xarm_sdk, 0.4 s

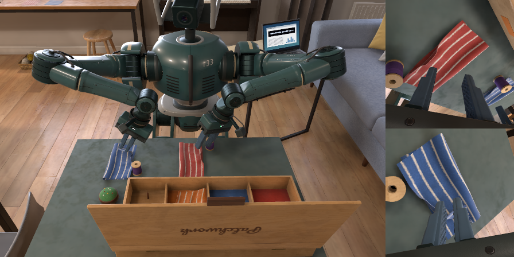R 303 -230 72, 1 -45 -89, -26 -86 44, 11. L 320 42 95, 0 -39 -92, 55 -77 33, 36. Base. Camera 1060 -9 746, -79 1 -62, 2 100 0
right.set_servo_cartesian([303.3, -229.8, 72.2, 153.9, -7.1, -13.4])
right.set_gripper_position(87)
left.set_servo_cartesian([320.4, 41.8, 95.3, 160.3, 12.6, 31.1])
left.set_gripper_position(282)
base.move(0.0, 0.0, 0.0)

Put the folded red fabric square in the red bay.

right.set_servo_cartesian([303.2, -241.2, 72.7, 161.0, -5.7, -18.4])
right.set_gripper_position(110)
left.set_servo_cartesian([329.6, 32.6, 95.9, 168.7, 12.3, 44.9])
base.move(0.0, -0.1, 0.0)
